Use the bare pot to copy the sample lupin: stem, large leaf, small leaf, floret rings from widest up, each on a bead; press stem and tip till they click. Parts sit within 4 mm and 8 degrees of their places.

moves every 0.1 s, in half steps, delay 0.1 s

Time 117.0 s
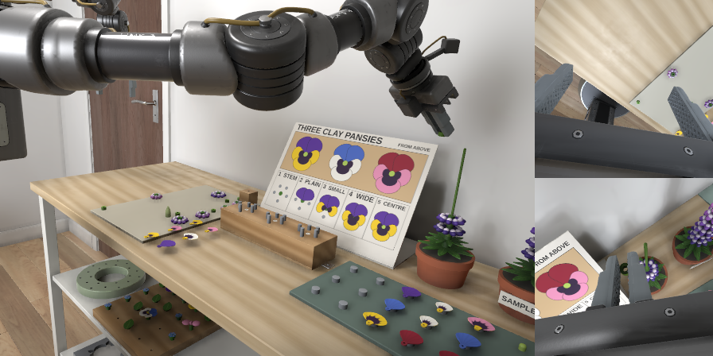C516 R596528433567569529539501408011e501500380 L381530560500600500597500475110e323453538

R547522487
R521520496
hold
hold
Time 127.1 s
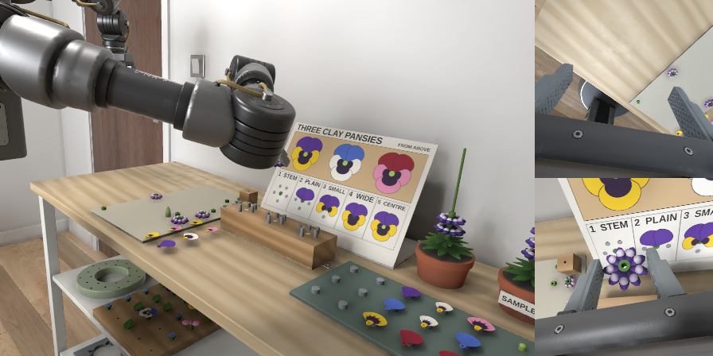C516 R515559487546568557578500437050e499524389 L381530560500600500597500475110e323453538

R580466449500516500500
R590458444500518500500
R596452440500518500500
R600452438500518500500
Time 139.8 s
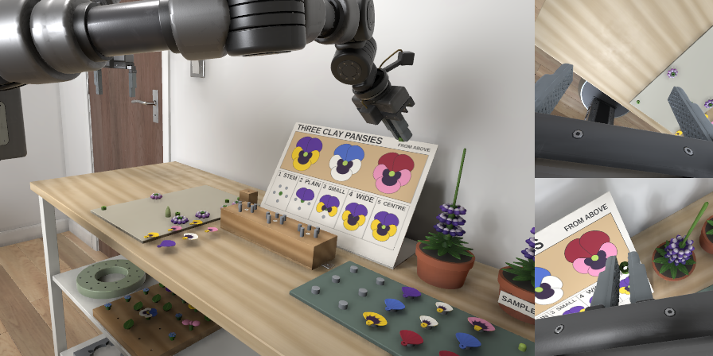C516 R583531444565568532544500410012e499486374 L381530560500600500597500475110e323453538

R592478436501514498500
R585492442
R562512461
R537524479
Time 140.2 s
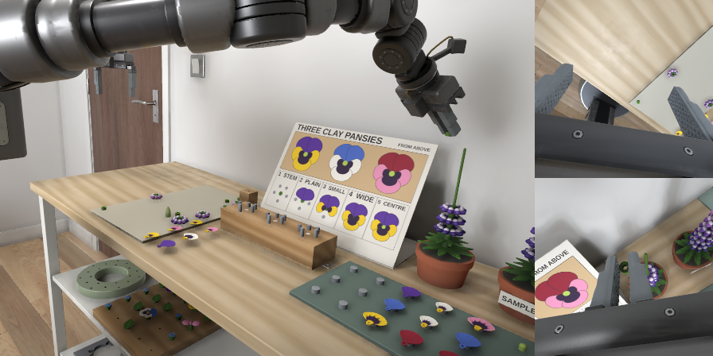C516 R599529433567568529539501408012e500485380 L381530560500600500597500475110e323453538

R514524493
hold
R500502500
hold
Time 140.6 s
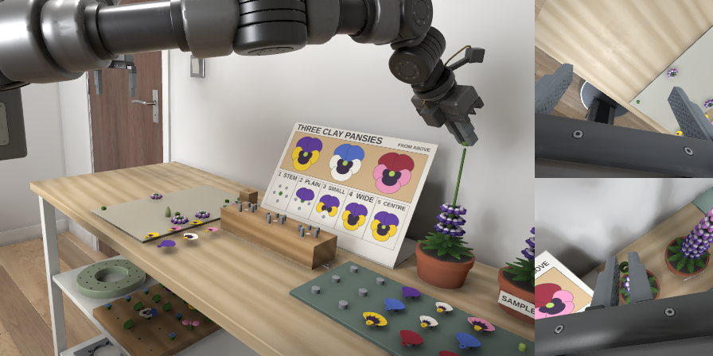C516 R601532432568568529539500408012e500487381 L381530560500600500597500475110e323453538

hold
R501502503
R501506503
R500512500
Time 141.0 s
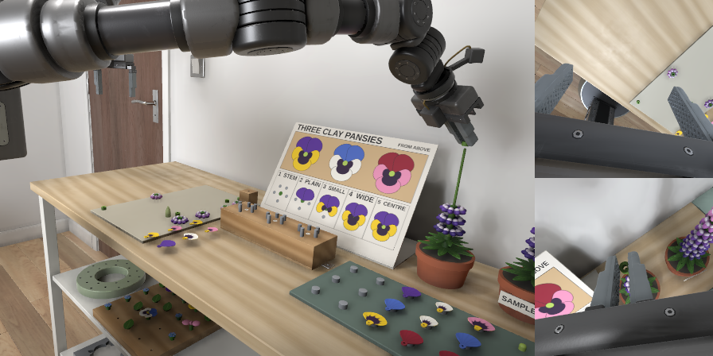C516 R601532432568568529539500408012e500487382 L381530560500600500597500475110e323453538

R501516498
R499512497
hold
hold
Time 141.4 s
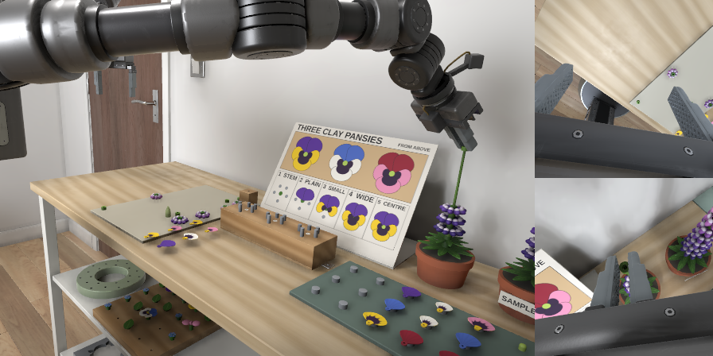C516 R601535432568568529539500408012e501488381 L381530560500600500597500475110e323453538

hold
hold
R500526500
R500554500
R503586499
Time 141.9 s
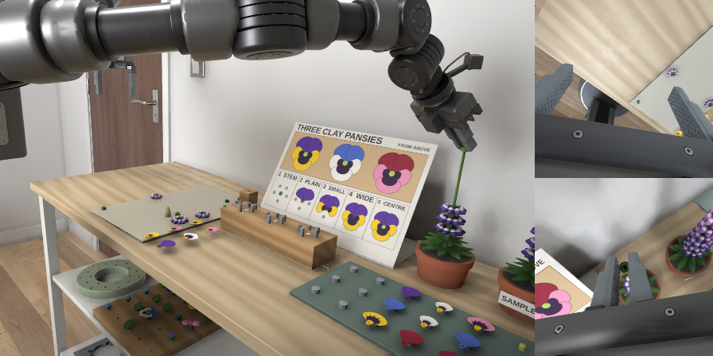C516 R601539432568568528539500408012e501491381 L380530560500600500597500475110e323453538

R503600497
R501602498
R500586500500500500500
R500562500
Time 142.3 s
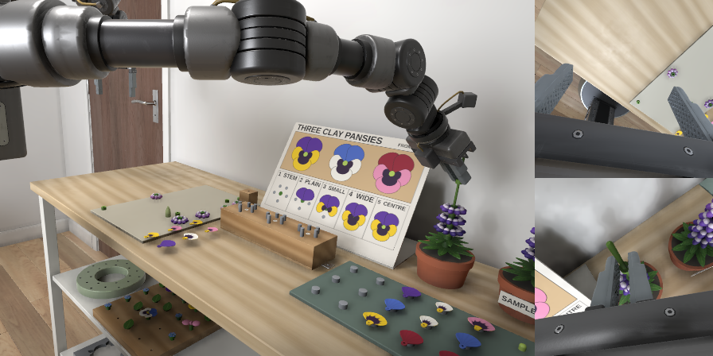C516 R602557432568568528539500408012e501499381 L381530560500600500597500475110e323453538

R500540500500500500515
R498520499500500500514
hold
hold
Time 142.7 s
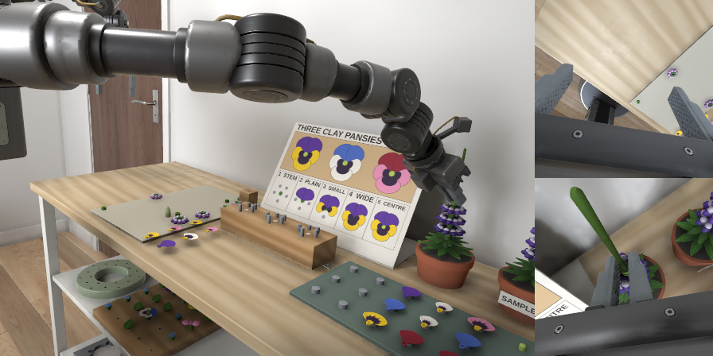C516 R601563432567568528539500408024e502502381 L381530560500600500597500475110e323453538

hold
hold
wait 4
R481488494
R460476488
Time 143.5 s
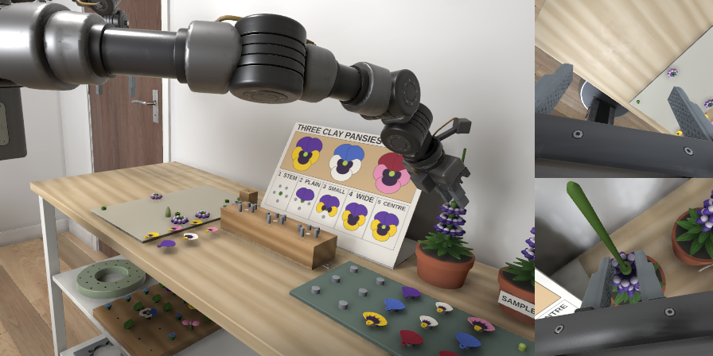C516 R601563432567568528539500408026e501502380 L381530560500600500597500475110e323453538

R430470486
R406472491500496500500
R387486507500484500500
R380500524500472500506
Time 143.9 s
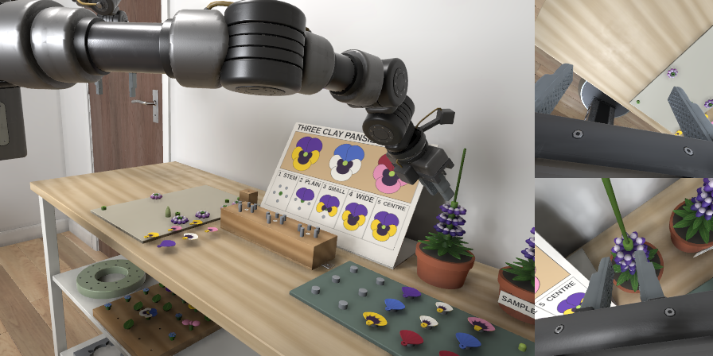C516 R584557430567568531542500409026e498499362 L381530560500600500597500475110e323453538

R378512534499462502500
R377514540499458502514
R376518542499458502500
R378520544500458500508
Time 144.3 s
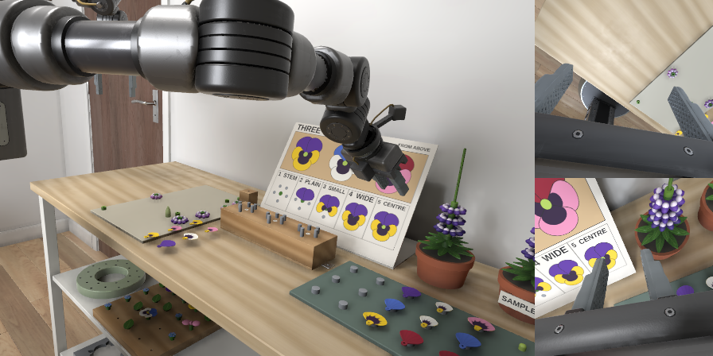C516 R564559436559568544560500420040e494501350 L381530560500600500597500475110e323453538

R379522547500456500500
R380522548501456503507
R382524548501456503500
R381526552499458502506
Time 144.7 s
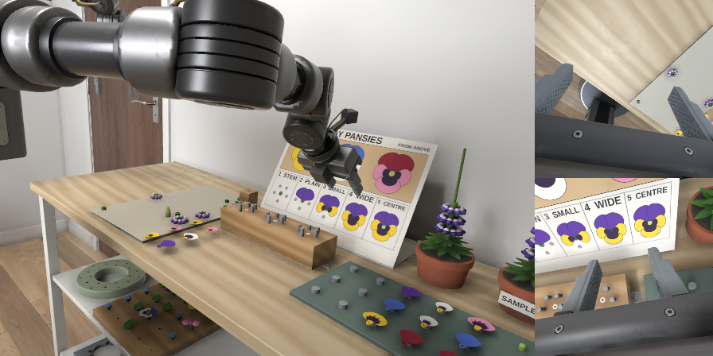C516 R538564446542568560582500442055e492503345 L381530560500600500597500475110e323453538

R379528551500458500500
R379526551500458500500e507498514 Le498500499
R379524547501456503500
R379520547502456501500
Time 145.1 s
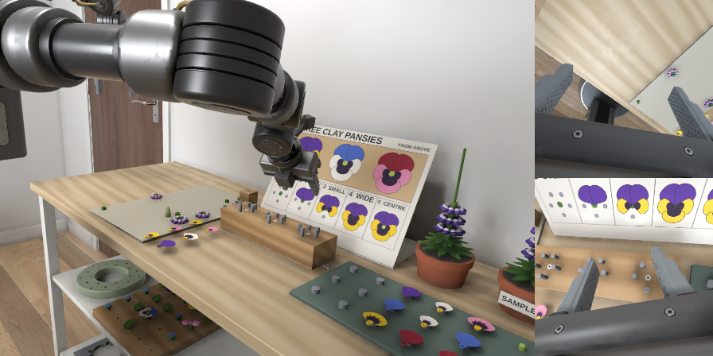C516 R515569456525568569594499467061e493503348 L381530560500600500597500475110e323453538

R378524544499458502500
R378526544500458500500
R379526545500458500500
R382526544500458500500
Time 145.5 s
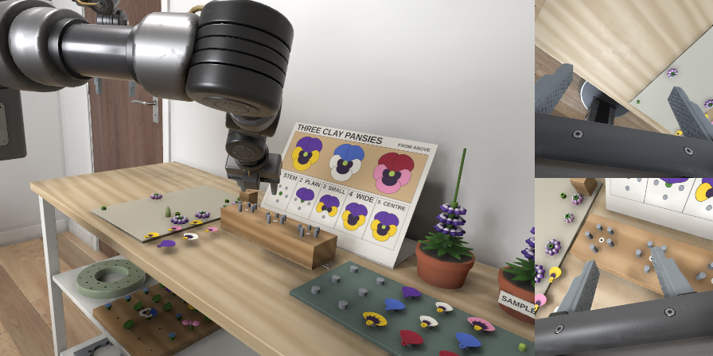C516 R495573463507568573600499491061e496504355 L381530560500600500597500475110e323453538

R380526548499458502500e523502575
R378528549499458502500e524502584
R380532550500460500500e521510591
R386536550502462501500e514522597
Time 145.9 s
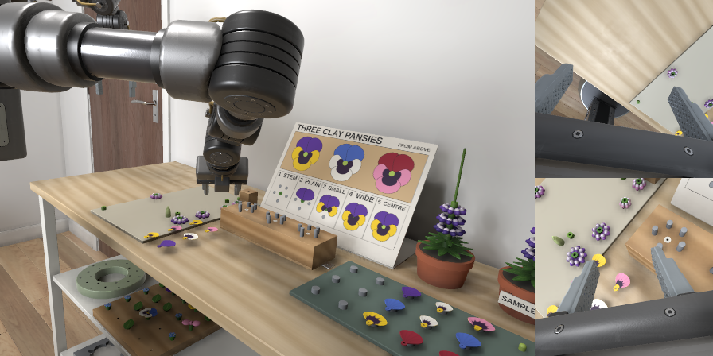C516 R472578472487569572598500518061e500505370 L381530560500600500597500475110e323453538

R395544549502470501500e510528600
R410550545499482502500
R434550538
R462544530500498500500
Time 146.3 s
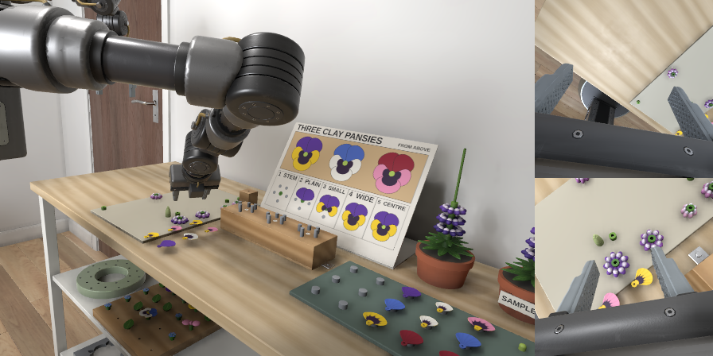C516 R451588482474568568594500535061e501511389 L381530560500600500597500475110e323453538

R484528517
hold
R500500500
hold
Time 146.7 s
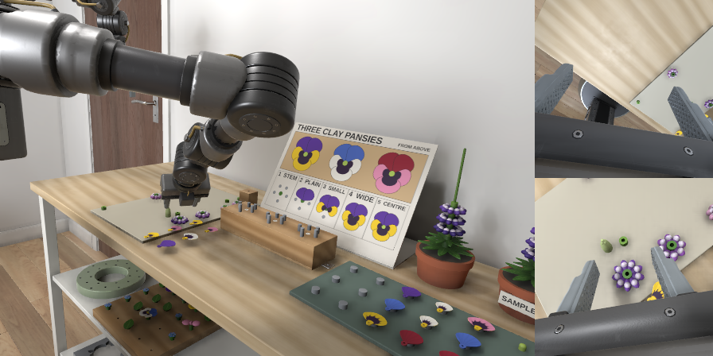C516 R449592485474568568593500536061e501514392 L381530560500600500597500475110e323453538

hold
R498518499
R496536498
R496546498
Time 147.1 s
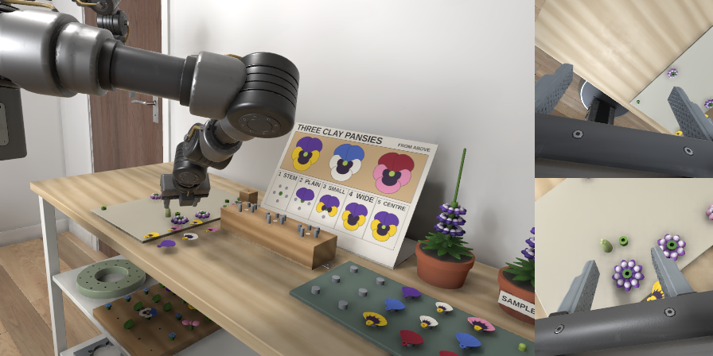C516 R449594485474568568593500536061e501516393 L381530560500600500597500475110e323453538

R498540499
R498528499
R500518500
hold
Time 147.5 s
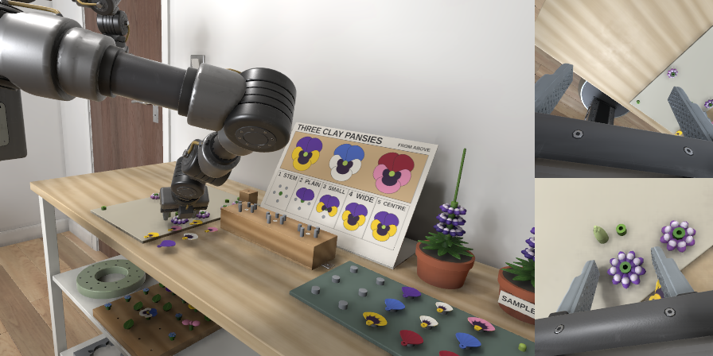C516 R449601484474568568593500536061e500521394 L381530560500600500597500475110e323453538

hold
hold
R501500498500500500478
hold
hold
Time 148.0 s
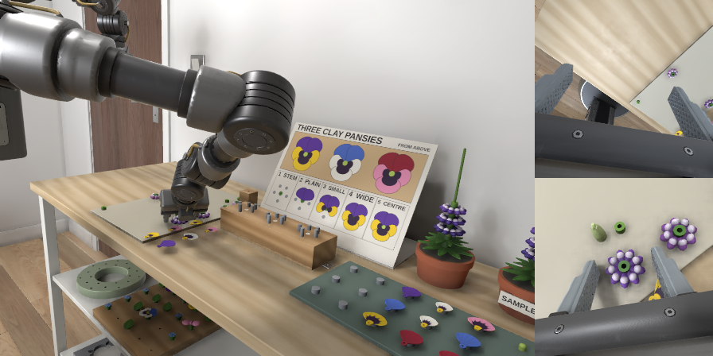C516 R449601484474568568593500536058e500521393 L381530560500600500597500475110e323453538

hold
hold
hold
R500488500
R500466500e506472496
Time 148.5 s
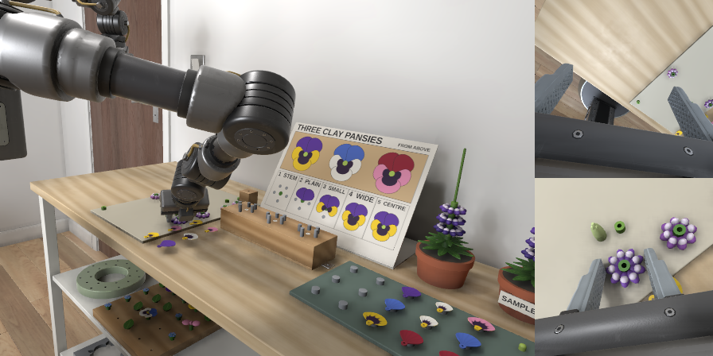C516 R449600484474568568593500536046e500521393 L381530560500600500597500475110e323453538

R515442495500502500500
R538424486500506500500
R565420475500512500500
R584418470500524500500
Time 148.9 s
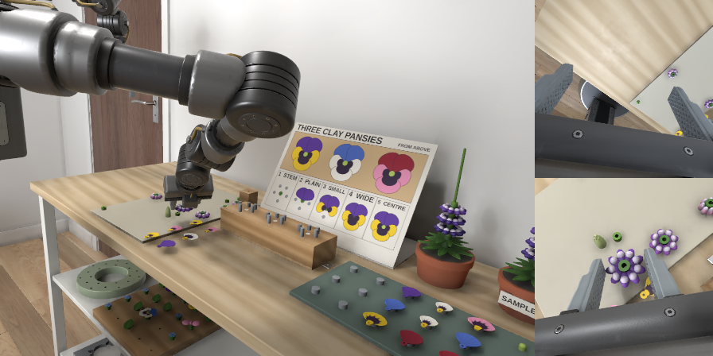C516 R455588482477568569595500532046e501511386 L381530560500600500597500475110e323453538

R594424468500532500500
R599428465500536500500
R603432465500534500500e489462422
R605436466500534500500
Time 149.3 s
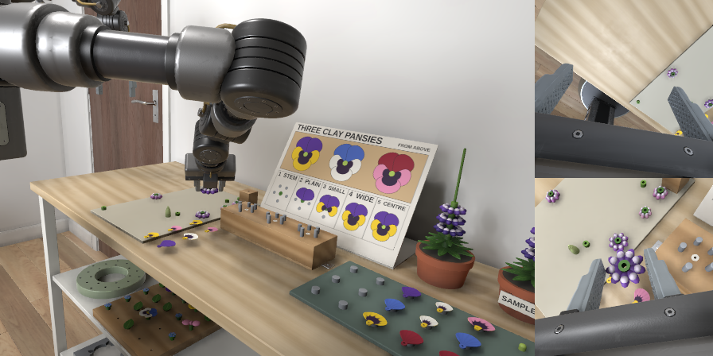C516 R474574475492568573599500511046e500504369 L381530560500600500597500475110e323453538

R608440465500536500500
R606446464500536500500
R606448464498536499500
R608448465498536499500
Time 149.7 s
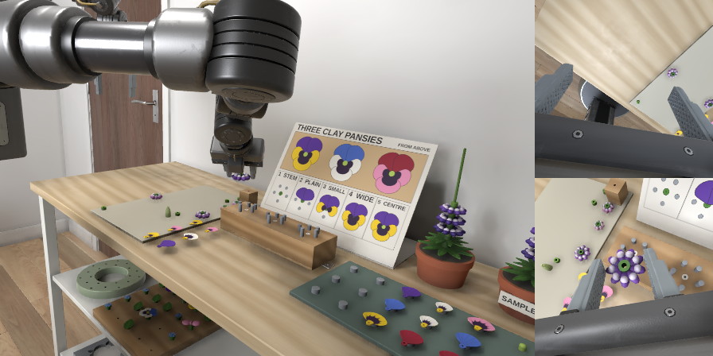C516 R497562467511568572599500484046e497500357 L381530560500600500597500475110e323453538

R607448467498536499500
R604450468500536500500
R599454470500532500500
R595460470500530500500
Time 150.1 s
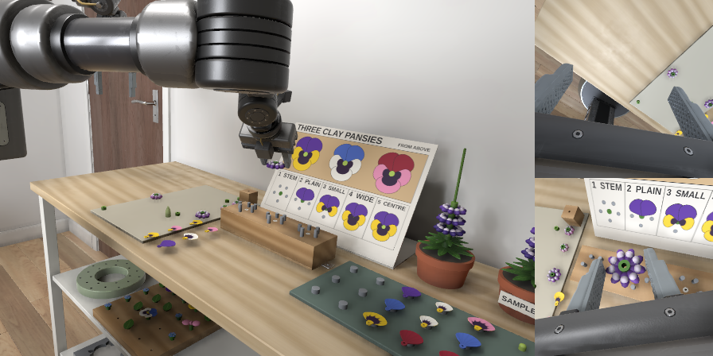C516 R517552461527568568593501463046e495499352 L381530560500600500597500475110e323453538

R597462469499530497500
R603460465499534497500
R609456463500536500500e498482504
R611454462500536500500
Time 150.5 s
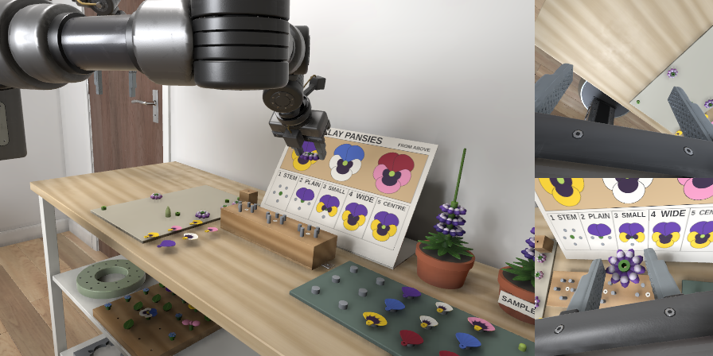C516 R537545454541568561583501443046e495497352 L381530560500600500597500475110e323453538

R612456460500536500500
R612458460498536499500
R612458460499538497500
R613456463499536497500
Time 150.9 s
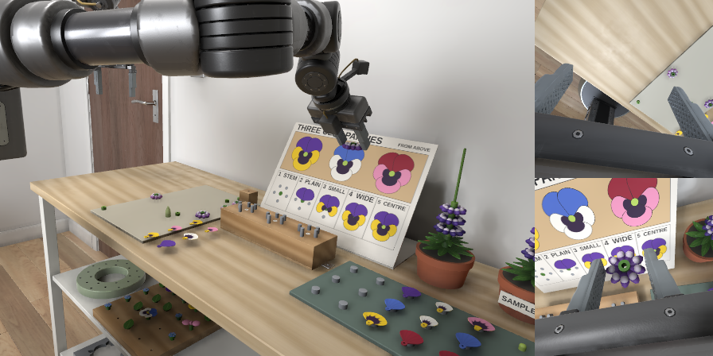C516 R556537447552568551569501428046e496494356 L381530560500600500597500475110e323453538

R613460463499536497500
R618460462500536500500e512468555
R616466460498538499500e510466560
R616470460499536497500
